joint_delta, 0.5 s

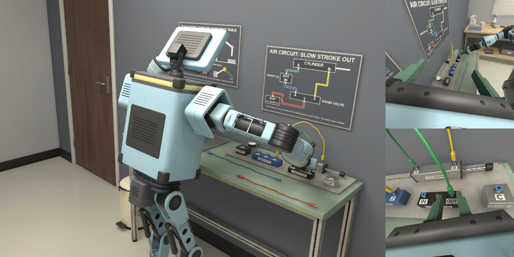R joints 48 87 -68 103 8 -6 75, 484 -493 82, 83 17 -53, 20 -98 -1, 30. L joints 80 55 -23 122 -70 66 -17, 389 159 499, 34 -88 -32, -93 -26 -26, 110. Torso joints 499. Base. Camera -1138 -1263 812, 68 66 -31, 70 -71 2

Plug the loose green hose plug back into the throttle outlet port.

R488522479588150484816500 L500499499499499500500500 B500500500
